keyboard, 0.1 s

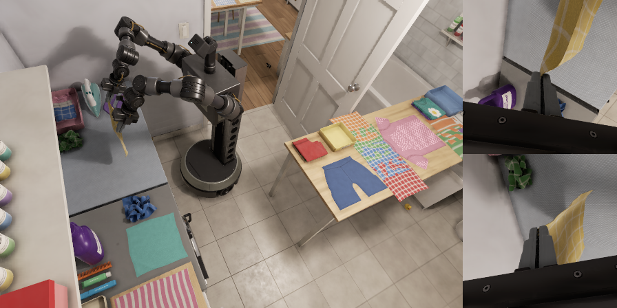R -566 1063 1030, -47 85 -25, 75 53 40, 2. L -462 1063 832, -47 85 -25, 75 53 40, 2. Base. Camera 2238, 8 83 56, 100 -9 0

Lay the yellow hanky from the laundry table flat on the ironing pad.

R> a7 f2 s5 L> a7 f2 s5
